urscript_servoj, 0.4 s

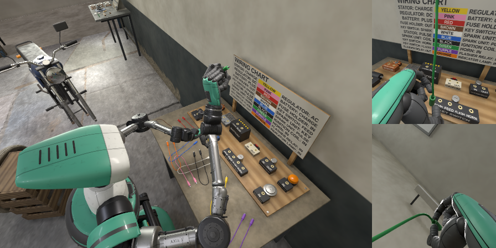R joints 108 28 -73 91 -64 -38 96, 598 27 627, 87 20 45, -49 41 77, 0, tips 16 36 105, 19 56 108, 6 45 63, -10 43 56, -22 42 51. L joints 74 38 -59 120 25 -87 112, 575 45 202, 45 -49 -75, -81 -57 -11, 14, tips 17 -26 107, 18 -68 107, 7 -43 74, -10 -40 66, -21 -39 60. Torso joints 206. Base. Camera 224 -464 984, 26 64 -72, 89 -45 -8
servoj([1.8898, 0.4938, -1.2772, 1.5889, -1.1094, -0.6562, 1.6719]) # right
rq_move(255) # right
set_thumb([0.016, 0.036, 0.105]) # right
set_index([0.019, 0.056, 0.108]) # right
set_middle([0.006, 0.045, 0.063]) # right
set_ring([-0.010, 0.043, 0.056]) # right
set_little([-0.022, 0.042, 0.051]) # right
servoj([1.2993, 0.6561, -1.0338, 2.0946, 0.4411, -1.5201, 1.9592]) # left
rq_move(218) # left
set_thumb([0.017, -0.026, 0.107]) # left
set_index([0.018, -0.068, 0.107]) # left
set_middle([0.007, -0.043, 0.074]) # left
set_ring([-0.010, -0.040, 0.066]) # left
set_little([-0.021, -0.039, 0.060]) # left
set_torso([0.206])
set_base([0.000, 0.000, 0.0000])

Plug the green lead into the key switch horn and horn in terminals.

rq_move(254) # right
set_thumb([0.020, 0.052, 0.097]) # right
set_index([0.023, 0.038, 0.095]) # right
set_middle([0.007, 0.045, 0.063]) # right
set_ring([-0.010, 0.042, 0.056]) # right
servoj([1.2879, 0.6690, -1.0358, 2.1116, 0.4207, -1.5088, 1.9697]) # left
set_thumb([0.017, -0.027, 0.107]) # left
set_index([0.018, -0.067, 0.107]) # left
set_little([-0.021, -0.040, 0.059]) # left
